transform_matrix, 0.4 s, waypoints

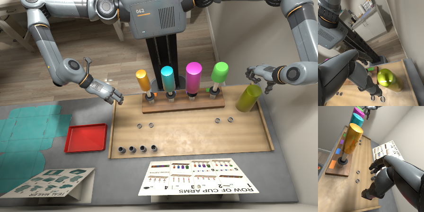R 441 -257 275, 0 1 -100, 50 87 1, 68, tips 17 4 123, 27 89 125, 6 89 125, -13 41 67. L 462 409 262, 1 -1 -100, 93 37 1, 88, tips 16 6 124, 28 -99 125, 6 -99 125, -13 -40 67. Base. Camera 848 23 948, -44 -9 -89, 9 99 -14
right matrix: -0.868 0.497 -0.001 0.441 0.497 0.868 0.008 -0.257 0.005 0.007 -1.000 0.275; gripper: 0.068; thumb: 0.017 0.004 0.123; index: 0.027 0.089 0.125; middle: 0.006 0.089 0.125; ring: -0.013 0.041 0.067
left matrix: -0.373 0.928 0.014 0.462 0.928 0.373 -0.009 0.409 -0.014 0.010 -1.000 0.262; gripper: 0.088; thumb: 0.016 0.006 0.124; index: 0.028 -0.099 0.125; middle: 0.006 -0.099 0.125; ring: -0.013 -0.040 0.067
base: 0.000 0.000 0.000

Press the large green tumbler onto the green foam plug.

right matrix: -0.868 0.497 -0.001 0.441 0.497 0.868 0.008 -0.258 0.005 0.007 -1.000 0.275; index: 0.028 0.089 0.125; ring: -0.013 0.040 0.066
left matrix: -0.339 0.940 0.018 0.463 0.941 0.340 -0.005 0.420 -0.011 0.016 -1.000 0.223; index: 0.028 -0.098 0.125; ring: -0.013 -0.040 0.066
